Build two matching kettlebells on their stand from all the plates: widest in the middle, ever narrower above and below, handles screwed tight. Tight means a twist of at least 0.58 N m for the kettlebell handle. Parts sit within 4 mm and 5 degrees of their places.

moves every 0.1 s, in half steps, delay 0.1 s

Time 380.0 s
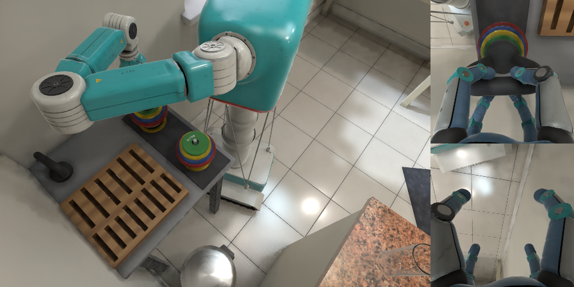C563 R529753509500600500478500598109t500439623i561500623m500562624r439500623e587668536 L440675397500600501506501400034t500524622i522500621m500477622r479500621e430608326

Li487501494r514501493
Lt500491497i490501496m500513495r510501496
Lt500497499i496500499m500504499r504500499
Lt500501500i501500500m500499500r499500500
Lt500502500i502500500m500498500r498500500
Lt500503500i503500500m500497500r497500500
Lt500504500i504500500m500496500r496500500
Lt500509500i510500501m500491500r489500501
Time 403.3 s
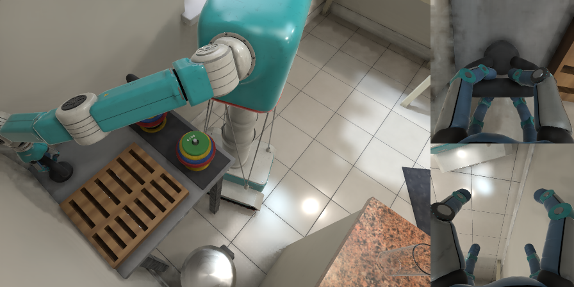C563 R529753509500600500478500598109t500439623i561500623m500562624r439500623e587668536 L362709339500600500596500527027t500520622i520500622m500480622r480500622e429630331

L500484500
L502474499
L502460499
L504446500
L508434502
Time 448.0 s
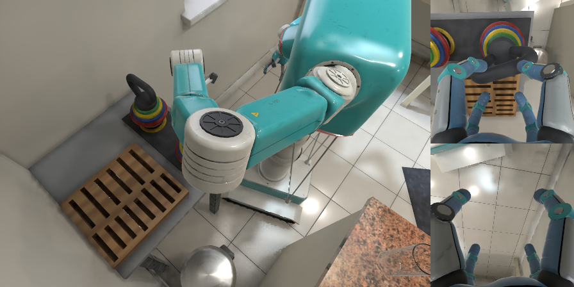C563 R585753489500600500478500597109t500439623i561500623m500562624r439500623e643668517 L487665355499600500599501515058t500536623i536500623m500464623r465500623e503585290

L502498499500394500500e502494504
L501496497500394500500
L502494499500396500500
L500496500500396500500e499494503
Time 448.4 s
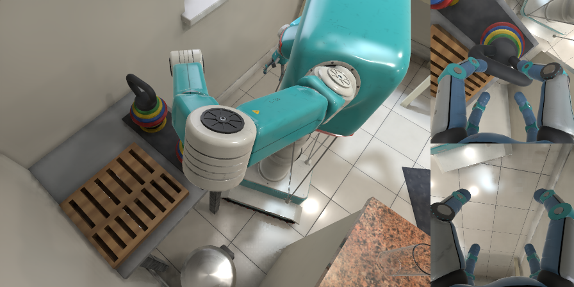C563 R585753489500600500478500597109t500439623i561500623m500562624r439500623e643669517 L487665355500600500559500581058t500536623i536500623m500464623r465500623e503584290

L500498500500396500500
L500496500500394500500
L502496499500396500500e502494504
L502496499500396500500
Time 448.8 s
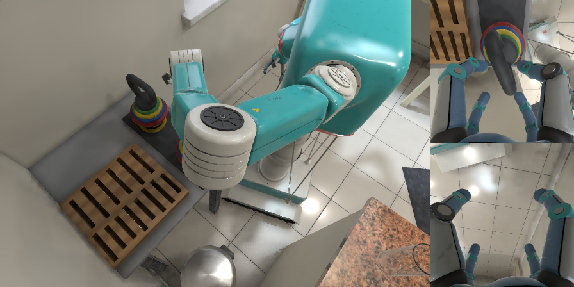C563 R585753489500600500478500597109t500439623i561500623m500562624r439500623e643668517 L487665355500600500485500599058t500536623i536500623m500464623r465500623e503583290

L503498501500396500500
L502498499500394500500e500494504
L500496500500394500500
L500496500500396500500
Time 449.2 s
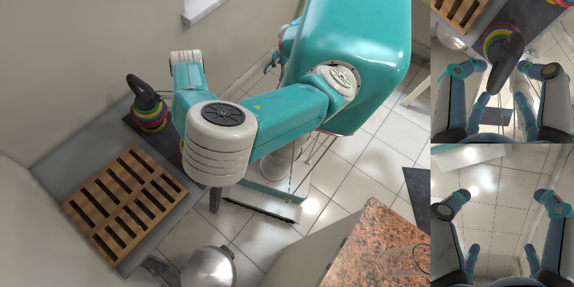C563 R585753489500600500478500597109t500439623i561500623m500562624r439500623e643668517 L487665355500600500420500559058t500536623i536500623m500464623r465500623e503582291

L500498500500396500500e500494504
L500496500500394500500
L500496500500398500500
L502500499500432500500
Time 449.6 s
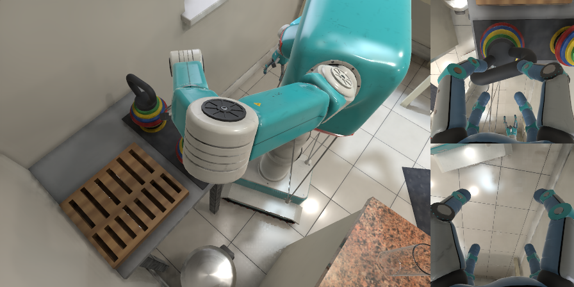C563 R585753489500600500478500597109t500439623i561500623m500562624r439500623e643668517 L487665356500600500401500485058t500536623i536500623m500464623r465500623e503580292

L502508499500472500500
L502520499
L500530500e489506513
L502532499
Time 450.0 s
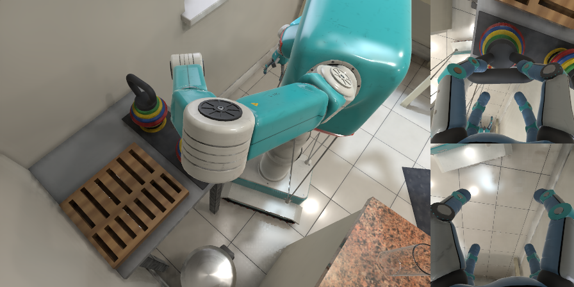C563 R585753489500600500478500597109t500439623i561500623m500562624r439500623e643668517 L487669356500600500407500464058t500536623i536500623m500464623r465500623e502581292

L500526500
L502516499
hold
hold
